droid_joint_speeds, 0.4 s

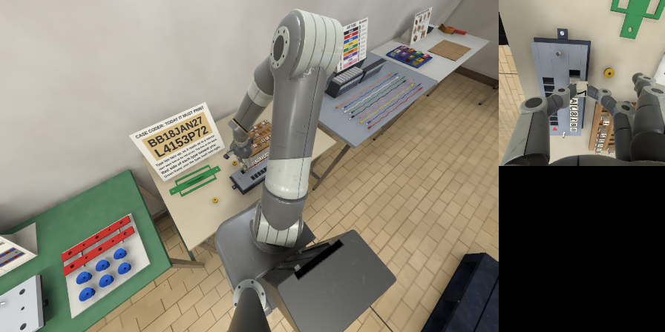R joints 41 29 30 131 -40 30 1, 448 -92 114, 2 0 -100, 99 12 2, 15, tips 0 -21 175, 30 97 176, 0 18 177, -30 94 176. Torso joints 897. Base. Camera -1 123 872, 46 -26 -85, -50 -87 0

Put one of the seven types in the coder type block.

[-0.19, 0.08, -0.19, 0.11, -0.12, -0.25, 0.28, 1.00, 0.000, 0.000, 0.000, 0.000, 0.000, 0.000, 0.000, 0.000, 0.000, 0.000, 0.000, 0.000, 0.000, 0.000, 0.000, 0.000]
